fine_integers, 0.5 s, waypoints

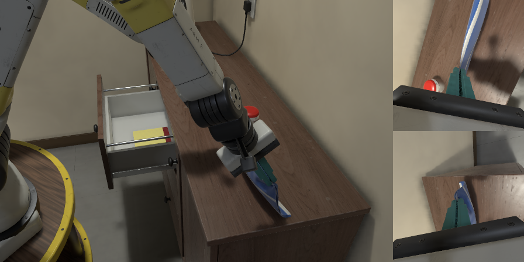R 464 -546 348, 41 -31 -86, -68 51 -52, 2. L 612 -354 352, 29 -47 -83, -68 52 -53, 2. Camera -87 -698 884, 68 42 -60, 52 -85 0
46435,-54584,34789,-12566,25211,-7036,166,61181,-35395,35167,-12302,26765,-8845,236

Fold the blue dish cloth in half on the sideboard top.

42914,-52099,31603,-12329,24910,-7677,0,57596,-32687,31673,-12053,26456,-9318,528
